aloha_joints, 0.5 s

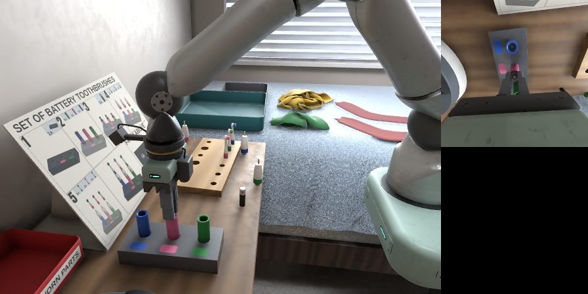R joints -22 36 1 90 0 54 23, 564 218 97, 0 0 -100, 0 -100 0, 12. Torso joints 469. Base. Camera 386 698 467, 15 -89 -43, -99 -16 -1
[-0.387, 0.633, 0.009, 1.573, -0.007, 0.935, 0.399, 0.11, 0.469, 0.000, 0.000, 0.000]

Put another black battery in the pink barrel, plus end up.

[-0.387, 0.633, 0.009, 1.576, -0.007, 0.931, 0.399, 0.28, 0.469, 0.000, 0.000, 0.000]
